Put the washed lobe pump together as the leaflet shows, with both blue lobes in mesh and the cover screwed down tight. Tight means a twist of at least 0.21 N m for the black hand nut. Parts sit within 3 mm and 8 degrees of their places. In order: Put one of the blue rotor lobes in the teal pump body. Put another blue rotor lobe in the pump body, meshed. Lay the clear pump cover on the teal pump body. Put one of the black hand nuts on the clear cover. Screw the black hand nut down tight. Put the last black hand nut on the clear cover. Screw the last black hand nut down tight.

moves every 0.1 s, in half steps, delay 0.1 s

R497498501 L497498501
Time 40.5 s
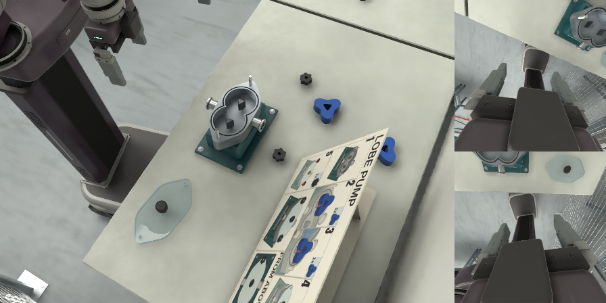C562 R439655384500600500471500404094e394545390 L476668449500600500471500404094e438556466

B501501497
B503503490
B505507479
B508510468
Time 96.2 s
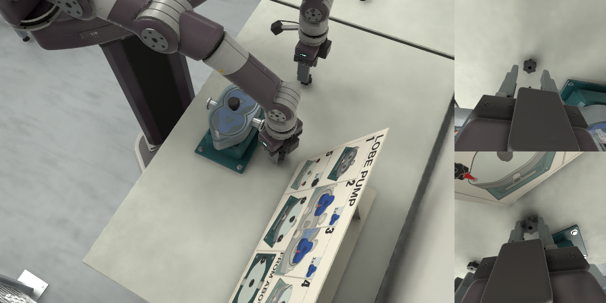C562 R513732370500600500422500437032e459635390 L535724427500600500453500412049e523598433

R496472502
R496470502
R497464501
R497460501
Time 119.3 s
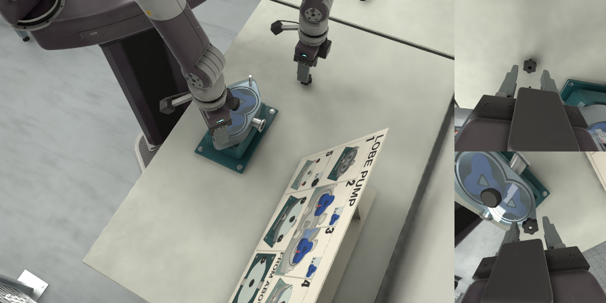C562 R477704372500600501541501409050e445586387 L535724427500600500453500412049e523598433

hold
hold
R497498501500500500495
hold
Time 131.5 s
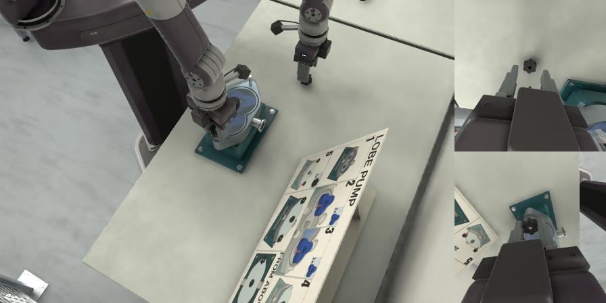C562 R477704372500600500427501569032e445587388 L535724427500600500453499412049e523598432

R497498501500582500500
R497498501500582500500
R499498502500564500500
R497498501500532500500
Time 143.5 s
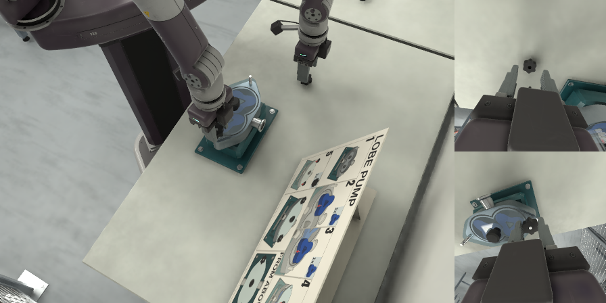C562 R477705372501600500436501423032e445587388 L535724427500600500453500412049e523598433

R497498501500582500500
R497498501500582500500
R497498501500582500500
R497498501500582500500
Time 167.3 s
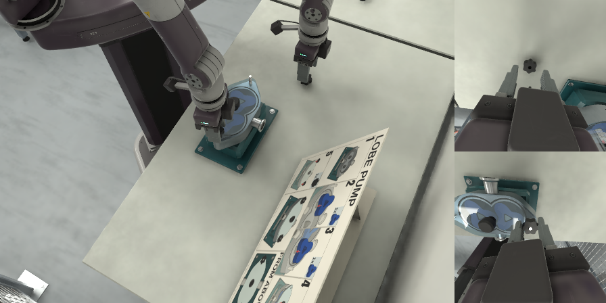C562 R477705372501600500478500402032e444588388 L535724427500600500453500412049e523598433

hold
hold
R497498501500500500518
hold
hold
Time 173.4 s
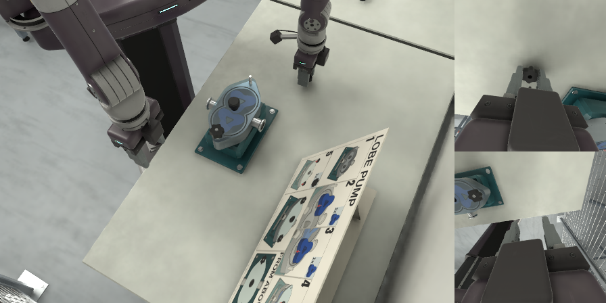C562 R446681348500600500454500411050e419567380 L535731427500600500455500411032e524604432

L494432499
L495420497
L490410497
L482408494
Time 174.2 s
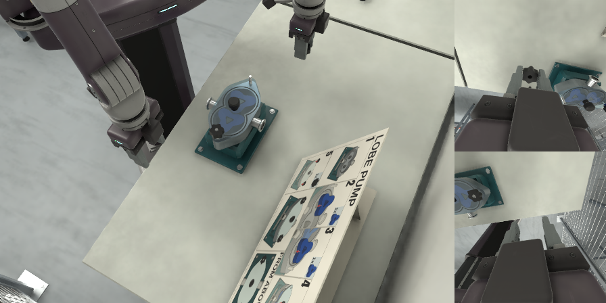C562 R446680348500600500454500411050e419567380 L529699424501600500455500411032e510575434

L417478460499498502500
R497498501e499500502 L413490458e458484464
Re497502501 L415496459
L419500464
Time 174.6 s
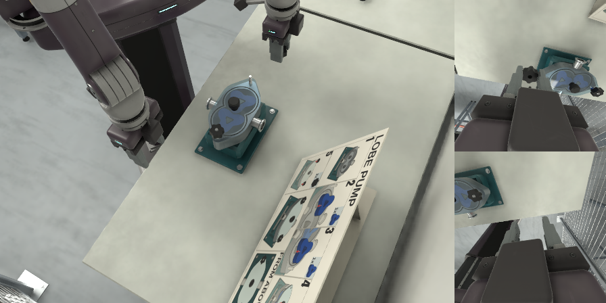C562 R446680347500600500454500411050e419568380 L513693416501600500456501410032e498568430

L429506470
L444510477
L461516484
L479516492
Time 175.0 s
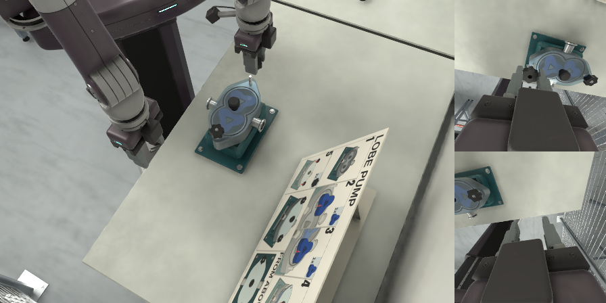C562 R446680347500600500454500411050e419568380 L499694409501600500456500410032e491569423

L492514498e499514495
Le500508500
L498502503
hold
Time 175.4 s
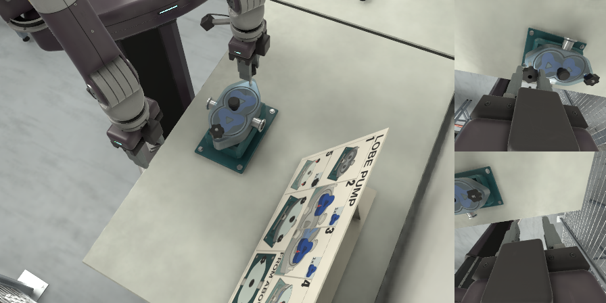C562 R446681347500600500454500411050e418568380 L497697408500600499456500410032e490571421

hold
hold
L500502500
L500504500
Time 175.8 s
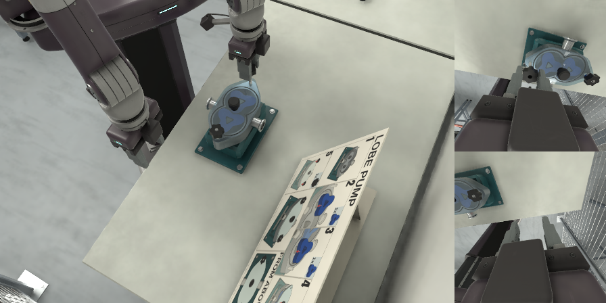C562 R446680347500600500454500411050e418568380 L497697408500600499456500410032e490571421

L499506502
L499508502
L499506502
L499504502
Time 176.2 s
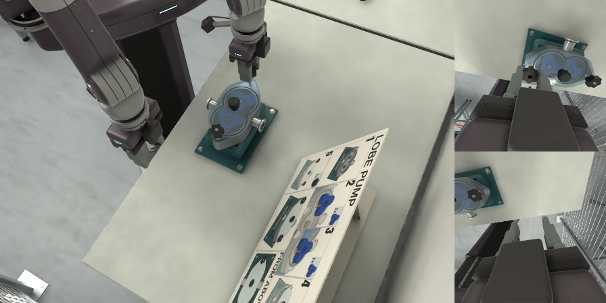C562 R446680347500600500454500411050e418568380 L497699408500600500456500410032e491573420

L499504502
L499504502
L499504502
L499504502
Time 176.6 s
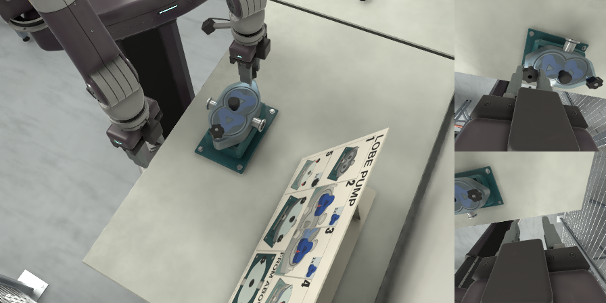C562 R446680347500600500454500411050e418568380 L497700408500600499456500410032e491574419

L499506502
L499506502
L499508502
L499508502
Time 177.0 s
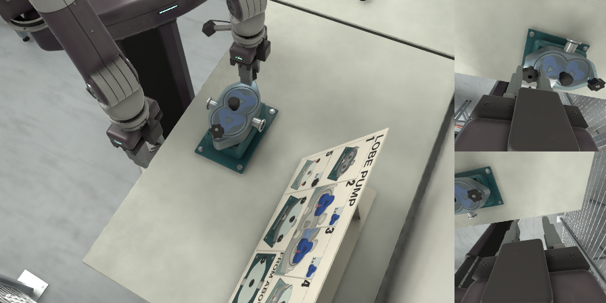C562 R446680347500600500454500411050e418568380 L497702408500600499456500410032e492575418

L497506501
L497504501
L499504502
L499504502
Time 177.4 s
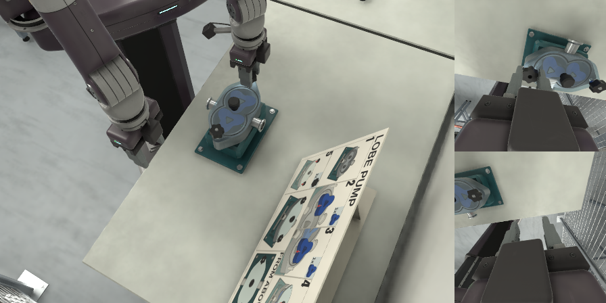C562 R446680347500600500454500411050e418568380 L497703408500600500456500410032e492577417

L499502502
L499502502
L499498502
hold
hold
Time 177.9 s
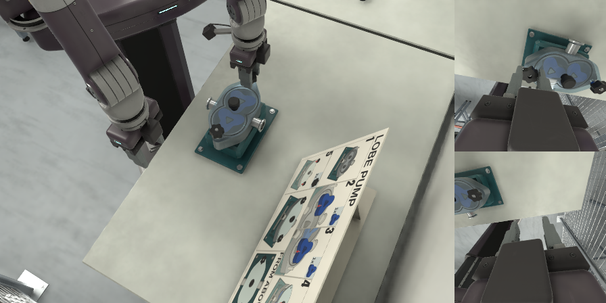C562 R446680347500600500454500411050e418568380 L497704408500600500456500410032e492578417

hold
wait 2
L499498502500500500505
hold
hold
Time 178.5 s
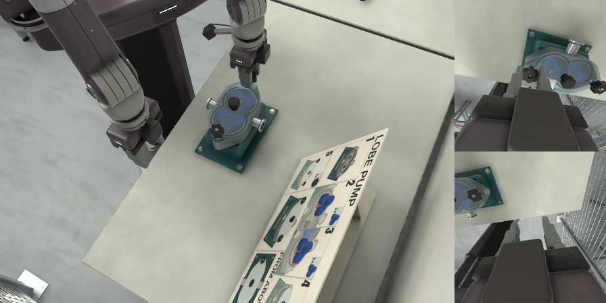C562 R446680347500600500454500411050e418568380 L497704408500600500456500410032e492578417

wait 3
L499498502500502500500
L499498502500514500500
L499498502500526500500
L499498502500532500500
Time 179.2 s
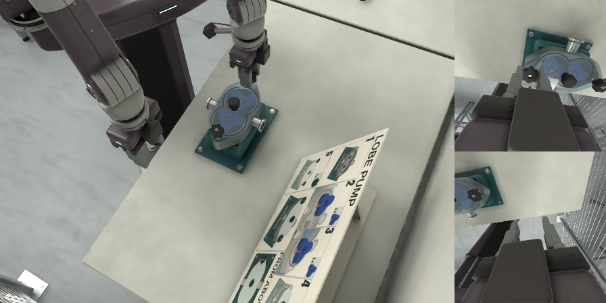C562 R446680347500600500454500411050e418568380 L497704408500600500450500413032e492578417

L499498502500532500500
L499498502500532500500
L499498502500532500500
L499498502500532500500
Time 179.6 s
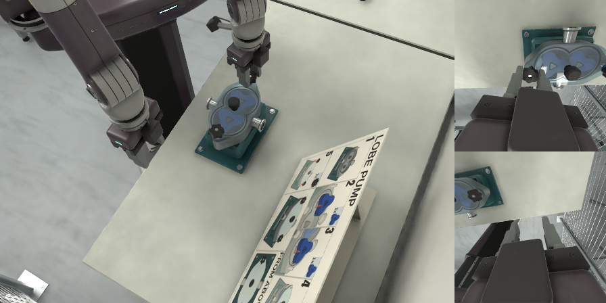C562 R446680347500600500454500411050e418568380 L497704408500600500431500428032e493577416

L499498502500532500500
L499498502500532500500
L499498502500530500500
L499498502500530500500
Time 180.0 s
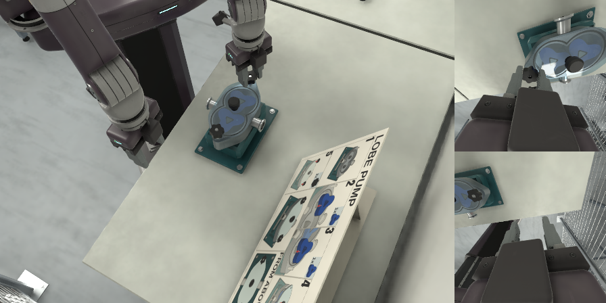C562 R446680347500600500454500411050e418568380 L497704408500600500416500445032e493577416

L499498502500532500500
L499498502500500500500
hold
hold
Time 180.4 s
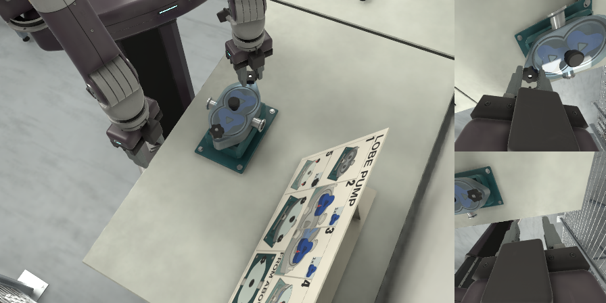C562 R446680347500600500454500411050e418568380 L497704408500600500412500453032e493577416

hold
hold
L499498502500500500517
hold
hold
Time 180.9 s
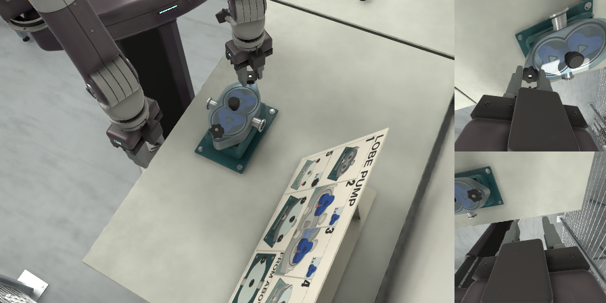C562 R446680347500600500454500411050e418568380 L497704408500600500412500453046e493577416

hold
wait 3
L498500503
hold
hold
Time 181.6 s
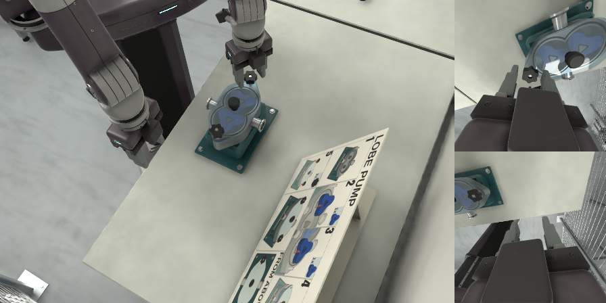C562 R446680347500600500454500411050e418568380 L497704408500600500412500452049e493577416

hold
L499498502500474500500
L497498501500432500500
L498498499500404500500
L500500500500394500500
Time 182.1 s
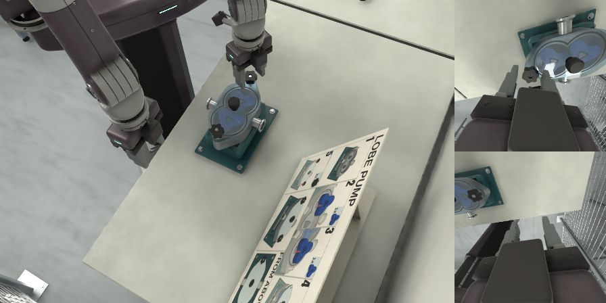C562 R446680347500600500454500411050e418568380 L497704408500600500425500434049e493577415

L501500503500396500500
L499498502498422499500
L499498502498462499500
L497498501
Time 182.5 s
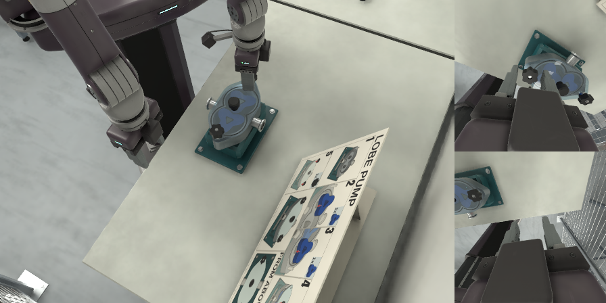C562 R446680347500600500454500411050e418568380 L497704408500600500485500401049e493578416

hold
hold
hold
L499498502500500500495
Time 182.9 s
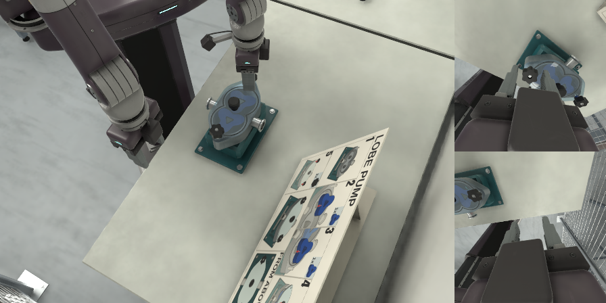C562 R446680347500600500454500411050e418568380 L497704408501600499489500401049e493578416

hold
L499498502500500500495
hold
L499498502500500500495
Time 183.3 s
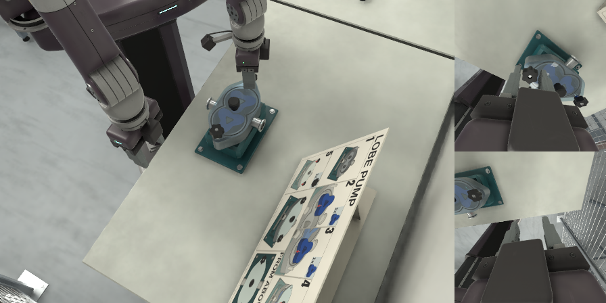C562 R446680347500600500454500411050e418568380 L497704408500600500489500401039e493578416

hold
L499498502500500500495
hold
hold
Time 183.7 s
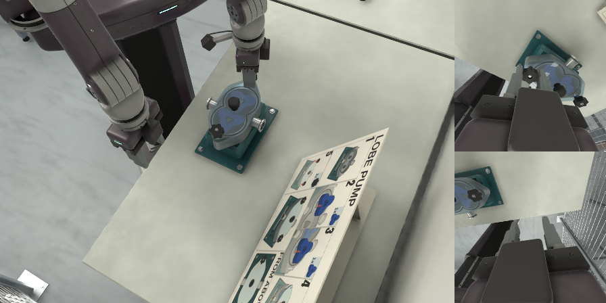C562 R446680347500600500454500411050e418568380 L497704408500600500489500401033e493577416

hold
L499500502500502500495
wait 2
L499500502500506500500
L499500502500532500500
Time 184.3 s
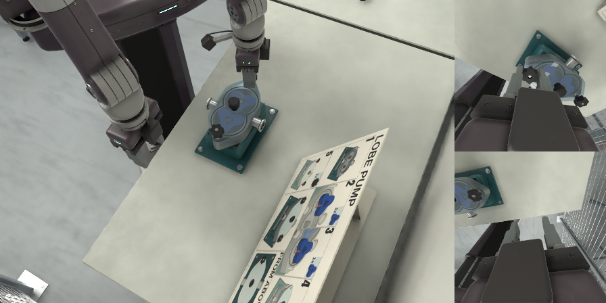C562 R446680347500600500454500411050e418568380 L497704408500600500489500401032e493577416

L497498501500560500500
L497498501500574500500
L497498501500576500500
L499498502500576500500
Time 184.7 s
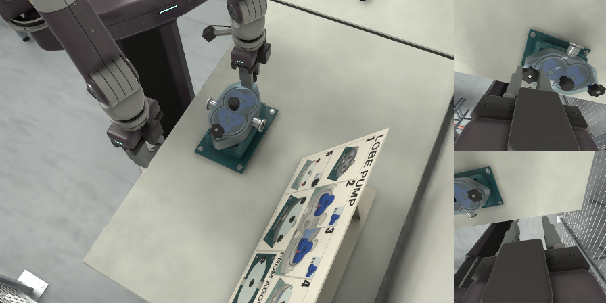C562 R446680347500600500454500411050e418568380 L497704408500600500455500411032e493577415

L499498502500568500500
L499498502500540500500
hold
L499498502500502500500
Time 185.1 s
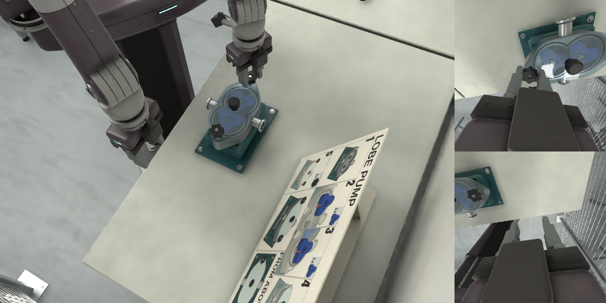C562 R446680347500600500454500411050e418568380 L497704408500600500420500440032e493577416

hold
L499498502500500500518
hold
hold
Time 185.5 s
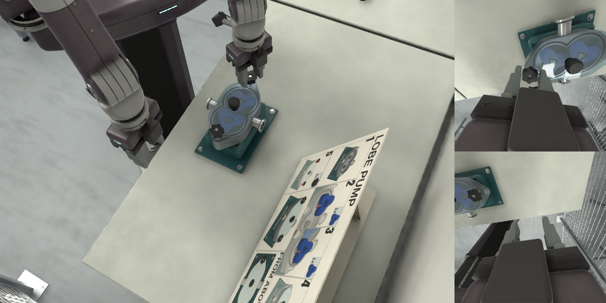C562 R446680347500600500454500411050e418568380 L497704408500600500419500441050e493577416

hold
hold
L498500503500490500500
L496500502500450500500
L497498501500408500500
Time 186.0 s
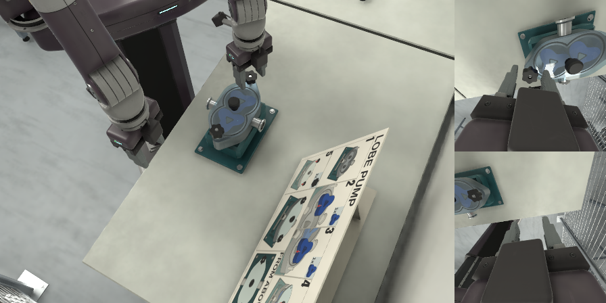C562 R446680347500600500454500411050e418568380 L497704408500600500421500439050e493577416

L499498502500390500500
L499498502500398500500
L499498502498438499500
L499498502498478499500
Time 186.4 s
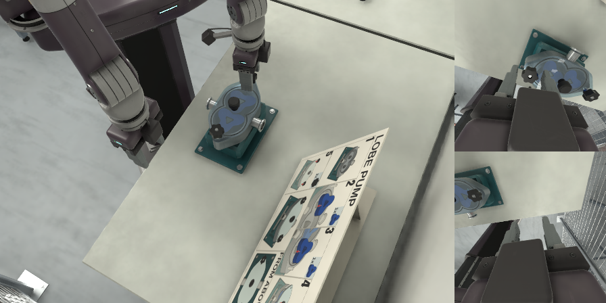C562 R446680347500600500454500411050e418568380 L497704408500600500480500402050e493577415

hold
hold
hold
L497498501500500500495
hold
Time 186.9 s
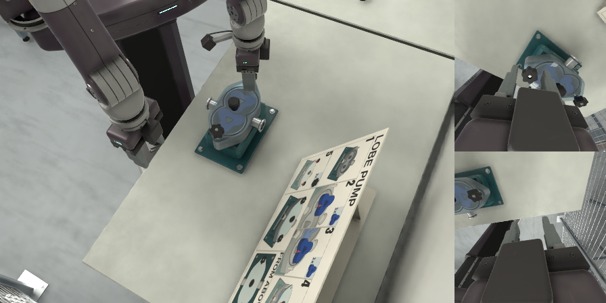C562 R446680347500600500454500411050e418568380 L497704408501600499489499401050e493578416

L499498502500500500495
hold
L499500502500500500495
hold
